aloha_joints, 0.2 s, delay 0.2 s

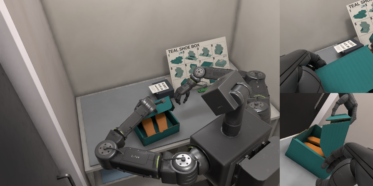R joints 70 57 -76 92 122 -59 -55, 508 -176 124, -7 24 -97, 22 95 22, 20, tips 13 23 104, 18 56 105, 3 56 105, -11 56 102, -23 57 91. L joints 85 43 -84 118 53 -58 79, 517 21 205, 3 -41 -91, -97 20 -12, 51, tips 13 -8 104, 18 -71 105, 4 -72 105, -11 -72 101, -24 -76 90. Torso joints 730. Base. Camera -301 579 1203, 64 -38 -67, -57 -81 -9
[1.476, 0.744, -1.458, 2.059, 0.933, -1.004, 1.379, 0.63, 0.013, -0.008, 0.104, 0.018, -0.071, 0.105, 0.004, -0.072, 0.105, -0.011, -0.072, 0.101, -0.024, -0.076, 0.090, 1.226, 0.994, -1.328, 1.612, 2.138, -1.025, -0.958, 0.25, 0.013, 0.023, 0.104, 0.018, 0.056, 0.105, 0.003, 0.056, 0.105, -0.011, 0.056, 0.102, -0.023, 0.057, 0.091, 0.730, 0.000, 0.000, 0.000]

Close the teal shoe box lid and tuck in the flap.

[1.443, 0.773, -1.491, 2.155, 0.743, -1.000, 1.476, 0.60, 0.011, -0.010, 0.105, 0.018, -0.071, 0.105, 0.003, -0.069, 0.106, -0.011, -0.069, 0.102, -0.023, -0.073, 0.092, 1.228, 0.994, -1.327, 1.612, 2.138, -1.027, -0.956, 0.25, 0.012, 0.023, 0.104, 0.018, 0.056, 0.106, 0.003, 0.056, 0.106, -0.011, 0.055, 0.102, -0.024, 0.057, 0.091, 0.728, 0.000, 0.000, 0.000]
